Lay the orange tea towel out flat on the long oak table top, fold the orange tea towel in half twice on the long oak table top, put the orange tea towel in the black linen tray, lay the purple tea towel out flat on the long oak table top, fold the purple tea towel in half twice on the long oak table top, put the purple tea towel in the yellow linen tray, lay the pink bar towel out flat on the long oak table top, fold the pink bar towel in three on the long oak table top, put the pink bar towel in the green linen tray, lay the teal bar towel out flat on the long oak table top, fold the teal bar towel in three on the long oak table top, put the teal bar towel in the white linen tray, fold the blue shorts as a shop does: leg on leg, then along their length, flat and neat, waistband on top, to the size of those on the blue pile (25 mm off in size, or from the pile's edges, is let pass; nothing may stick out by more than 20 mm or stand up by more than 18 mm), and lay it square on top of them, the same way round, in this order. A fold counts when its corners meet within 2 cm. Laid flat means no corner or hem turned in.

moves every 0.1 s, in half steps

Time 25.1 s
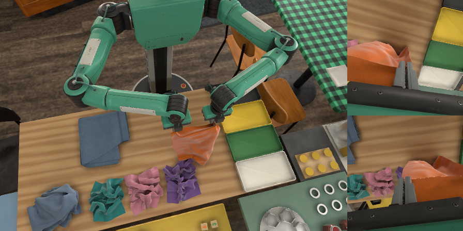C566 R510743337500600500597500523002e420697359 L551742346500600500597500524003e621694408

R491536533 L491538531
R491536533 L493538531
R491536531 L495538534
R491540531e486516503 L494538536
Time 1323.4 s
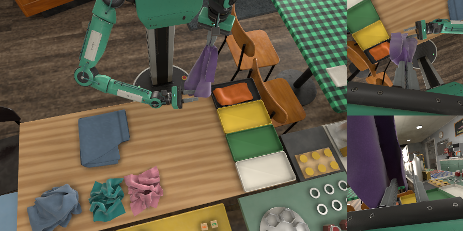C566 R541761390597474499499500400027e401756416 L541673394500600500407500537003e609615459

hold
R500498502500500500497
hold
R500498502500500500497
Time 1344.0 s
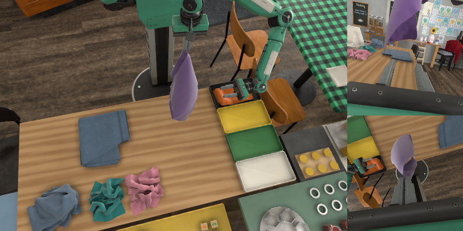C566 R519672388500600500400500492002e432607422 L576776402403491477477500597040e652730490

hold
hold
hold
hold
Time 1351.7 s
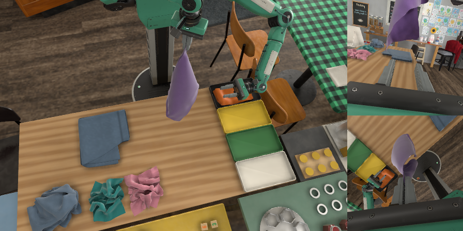C566 R519672388500600500407500537002e432608422 L576776402403491477477500597040e652730490

R498498502500524500500
R498498504500522500500e503502494
R496498504500522500500e496510483
R496498502500524498500e497508490
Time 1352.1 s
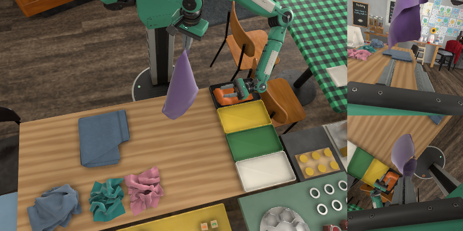C566 R519671389500600500415500553002e432608422 L576776403403491477477500597040e652730490

R494498499500524498500
R496498502500524500500
R497498506498522500500
R499498506498522500500e505502494
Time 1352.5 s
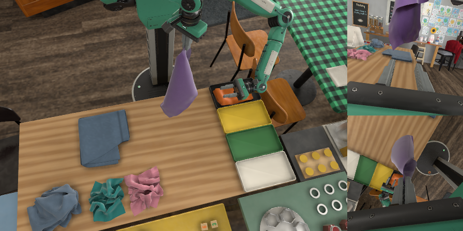C566 R519671389500600499426501567002e432607423 L576776402403491477477500597040e652730490

R498500504500524500500e500512482
R496500500502524500500e503508488
R496498498500524500500e506500501
R498498502500524500500e507496507
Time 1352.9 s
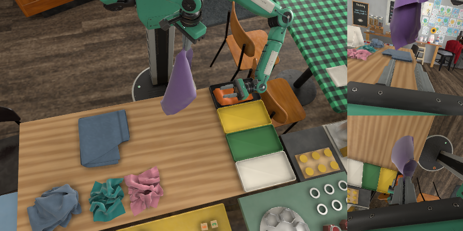C566 R519672388500600500439500579002e432608422 L576776402403491477477500597040e652730490

R498496504500522500500e508496505
R496496504500522500500e503502494
R496498502500524500500e497510486
R496500502500524500500e499508490
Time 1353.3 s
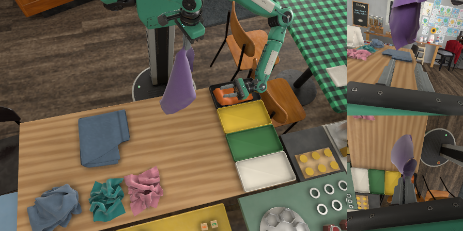C566 R519671389500600500453500588002e432608422 L576776403403491477477500597040e652730490

R496500502500522500500
R496498504500522500500
R498498504498524500500
R498498504498524500500
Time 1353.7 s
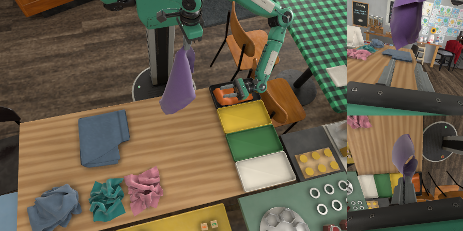C566 R519671389500600499469501595002e432607423 L576776402403491477477500597040e652730490

R496498502500522500500
hold
R496498502500504498500
hold
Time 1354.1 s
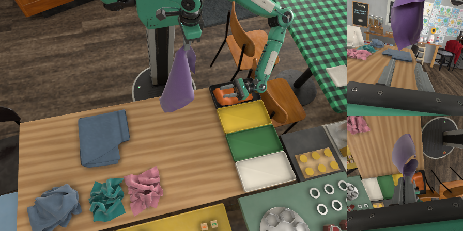C566 R519671389500600500477501597002e433606425 L576776402403491477477500597040e652730490

hold
hold
R498498502
hold
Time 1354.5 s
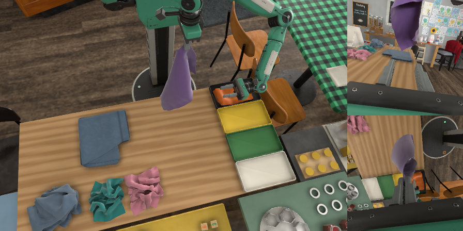C566 R519671389501600500477501597002e433606425 L576776402403491477477500597040e652730490

hold
hold
hold
hold
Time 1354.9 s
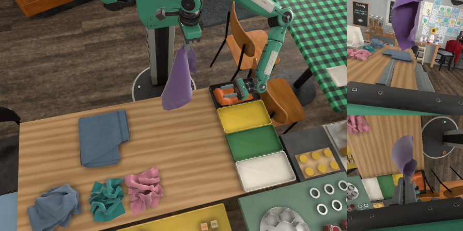C566 R519671389500600500477501597002e433606425 L576776402403491477477500597040e652730490

hold
hold
hold
hold
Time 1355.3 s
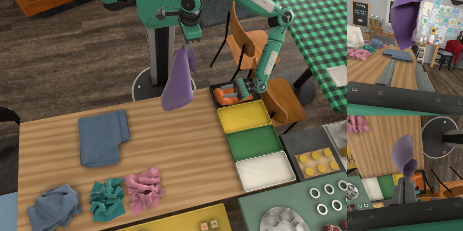C566 R519671389500600500477501597002e433606425 L576776402403491477477500597040e652730490

hold
hold
hold
hold
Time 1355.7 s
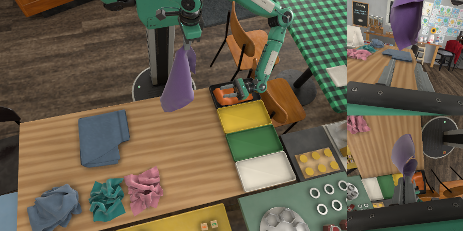C566 R519671389501600500477501597002e433606425 L576776402403491477477500597040e652730490

hold
hold
hold
hold
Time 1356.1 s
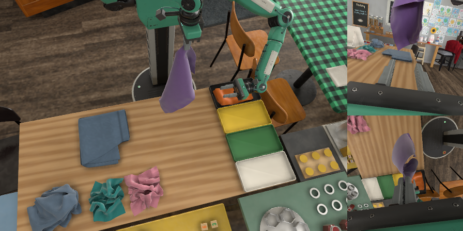C566 R519671389501600500477501597002e433606425 L576776402403491477477500597040e652730490

hold
hold
hold
hold
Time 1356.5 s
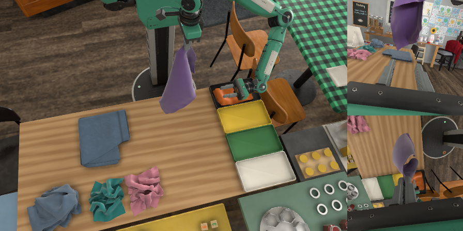C566 R519671389501600500477501597002e433606425 L576776402403491477477500597040e652730490

hold
hold
hold
hold
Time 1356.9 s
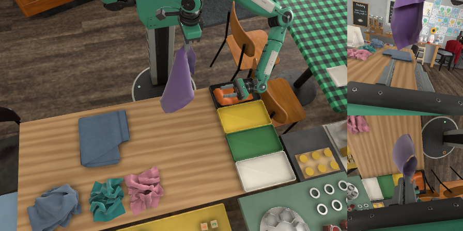C566 R519671389500600500477501597002e433606425 L576776402403491477477500597040e652730490

hold
hold
hold
hold
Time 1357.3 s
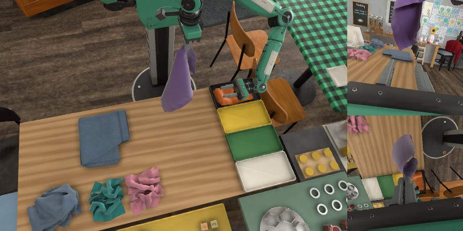C566 R519671389500600500477501597002e433606425 L576776402403491477477500597040e652730490

hold
hold
hold
hold
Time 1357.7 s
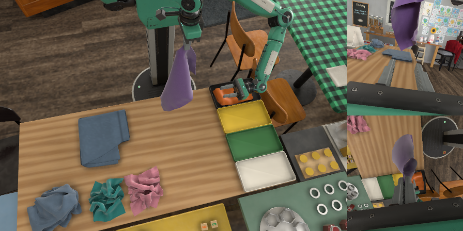C566 R519671389500600500477501597002e433606425 L576776402403491477477500597040e652730490

hold
hold
hold
hold
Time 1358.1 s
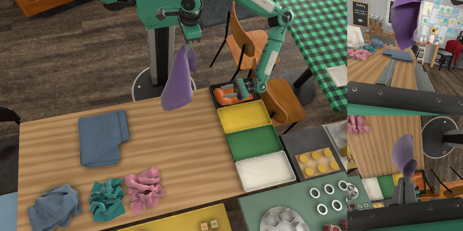C566 R519671389500600500477501597002e433606425 L576776402403491477477500597040e652730490

hold
hold
hold
hold
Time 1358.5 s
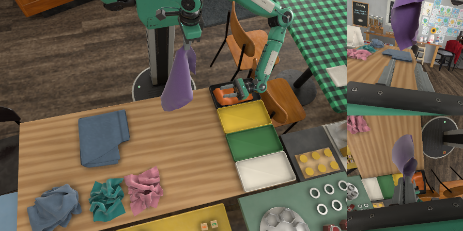C566 R519671389500600500477501597002e433606425 L576776402403491477477500597040e652730490

hold
hold
hold
hold
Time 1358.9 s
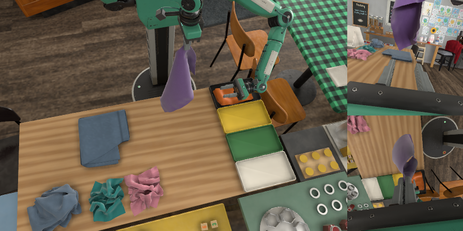C566 R519671389500600500477501597002e433606425 L576776402403491477477500597040e652730490

hold
hold
hold
hold
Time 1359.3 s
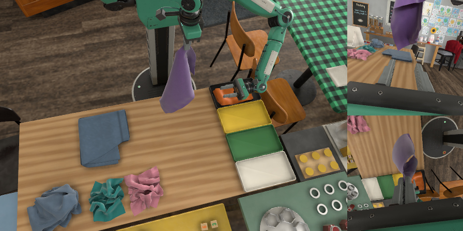C566 R519671389500600500477501597002e433606425 L576776402403491477477500597040e652730490

hold
hold
hold
hold
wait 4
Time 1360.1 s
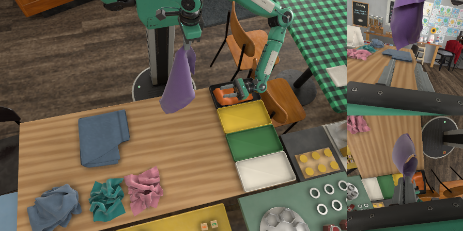C566 R519671389500600500477501597002e433606425 L576776402403491477477500597040e652730490

hold
hold
hold
hold
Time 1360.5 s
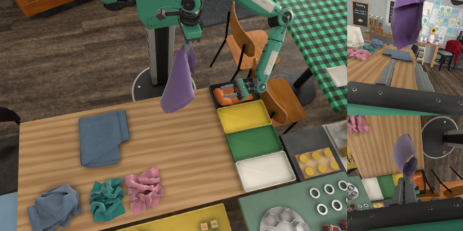C566 R519671389500600500477501597002e433606425 L576776402403491477477500597040e652730490

hold
hold
hold
hold
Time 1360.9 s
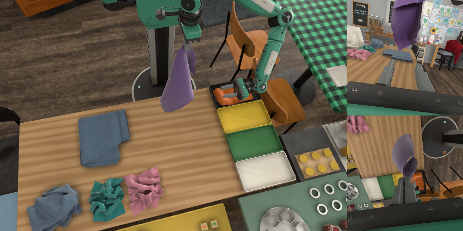C566 R519671389500600500477501597002e433606425 L576776402403491477477500597040e652730490

hold
hold
hold
hold
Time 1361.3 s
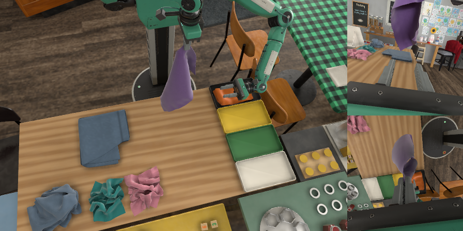C566 R519671389500600500477501597002e433606425 L576776402403491477477500597040e652730490

hold
hold
hold
hold
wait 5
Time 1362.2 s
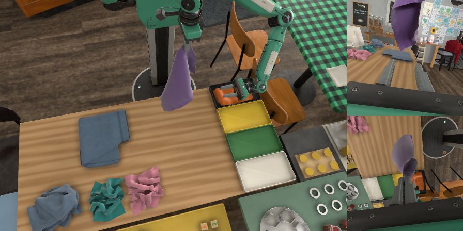C566 R519671389500600500477501597002e433606425 L576776402403491477477500597040e652730490

hold
hold
hold
hold
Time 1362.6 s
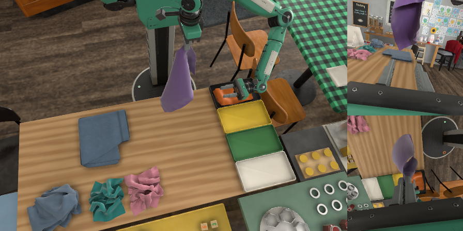C566 R519671389500600500477501597002e433606425 L576776402403491477477500597040e652730490

hold
hold
hold
hold
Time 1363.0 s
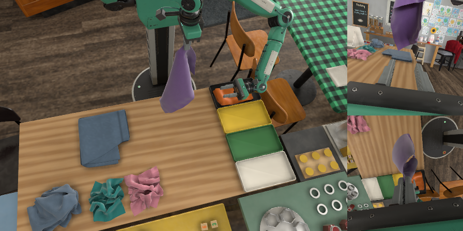C566 R519671389500600500477501597002e433606425 L576776402403491477477500597040e652730490

hold
hold
hold
hold
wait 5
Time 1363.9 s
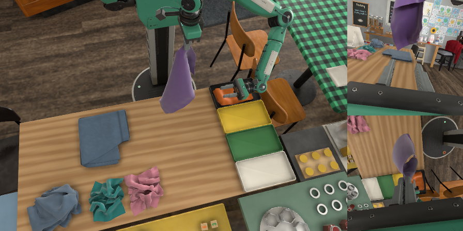C566 R519671389500600500477501597002e433606425 L576776402403491477477500597040e652730490

hold
hold
hold
hold
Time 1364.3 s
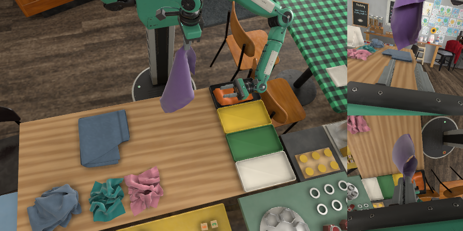C566 R519671389500600500477501597002e433606425 L576776402403491477477500597040e652730490

hold
hold
hold
hold
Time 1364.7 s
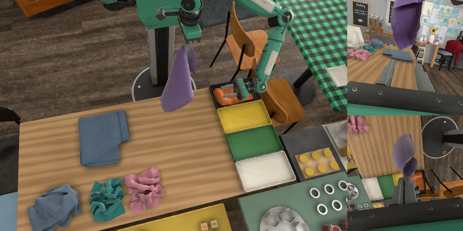C566 R519671389500600500477501597002e433606425 L576776402403491477477500597040e652730490

hold
hold
hold
hold
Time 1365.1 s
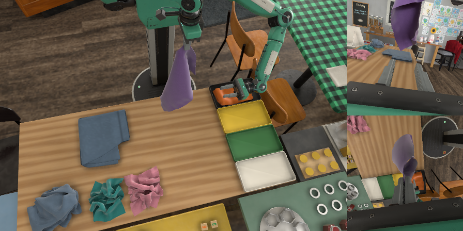C566 R519671389500600500477501597002e433606425 L576776402403491477477500597040e652730490

hold
hold
L479490488500516500506
L460482476500530500500
L453480469500536500500
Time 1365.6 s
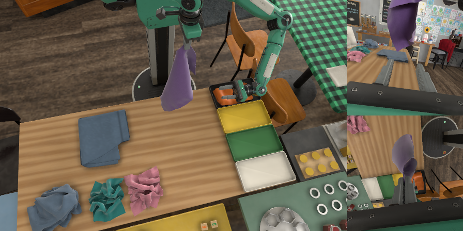C566 R519671389500600499477501597002e433606425 L572774400401490487487500599046e650732483

L455484471500536498500
L457482472500536498500
L456482474500536500500
L456484474500536500500
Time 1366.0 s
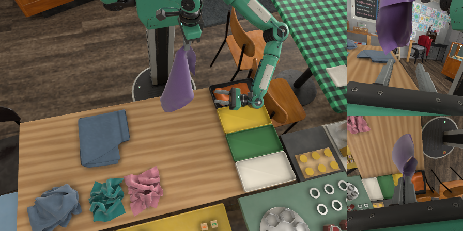C566 R519671389500600500477501597002e433606425 L564771393401491514514500599046e642734466

L457484472500534500500e441500408
L457482470498534500500
L456484474498532498500
L450488493500522498500
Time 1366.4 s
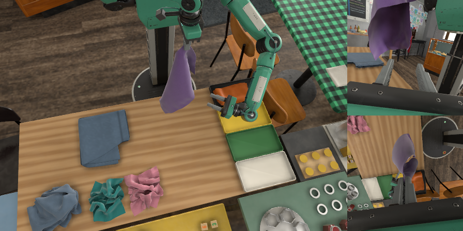C566 R519671388500600500477501597002e433606425 L555768387408491538538501592046e629734448

L444490513
L445492525
L449492527
L449492527e502502502
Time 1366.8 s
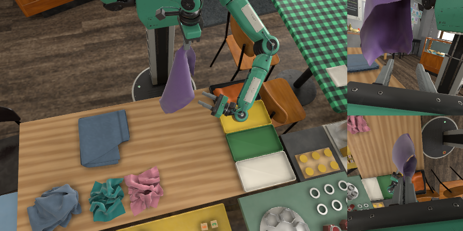C566 R519671389501600499477501597002e432606425 L543766391410491542542500591046e627735447

L449494523e498502500
L468496515e496502498
L487496507
hold
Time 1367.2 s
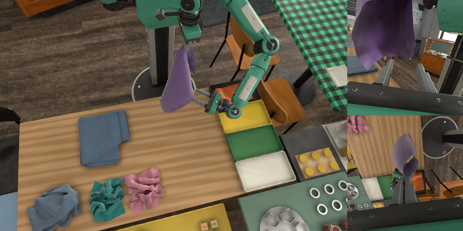C566 R519671388501600500477501597002e433606425 L537766394409491542542500591046e627735447

L500498502
hold
hold
hold
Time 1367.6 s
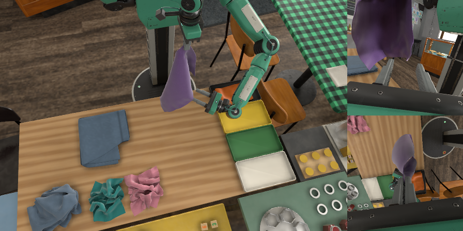C566 R519671389501600500477501597002e433606425 L537766394409491542542500591046e627735447

L500500502
hold
hold
hold
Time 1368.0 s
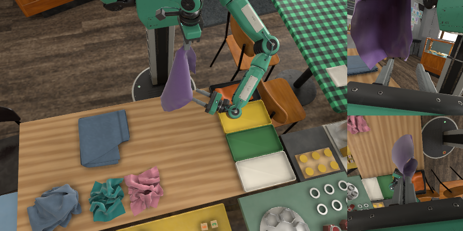C566 R519671389501600500477501597002e433606425 L537766394409491542542500591046e627735447

hold
hold
hold
hold
hold
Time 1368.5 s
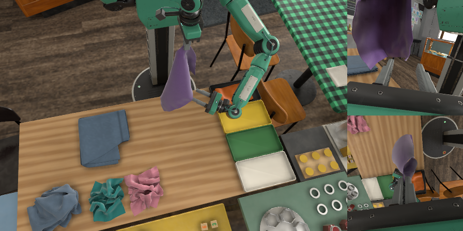C566 R519671389501600500477501597002e433606425 L537766394409491541542500591046e627735447

hold
hold
hold
hold
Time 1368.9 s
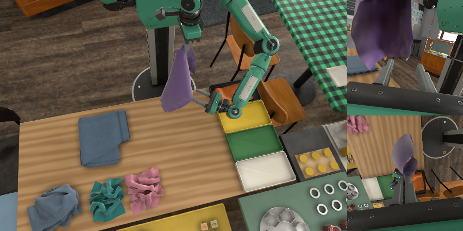C566 R519671389501600500477501597002e433606425 L537766394409491541542500591046e627735447

hold
hold
hold
hold
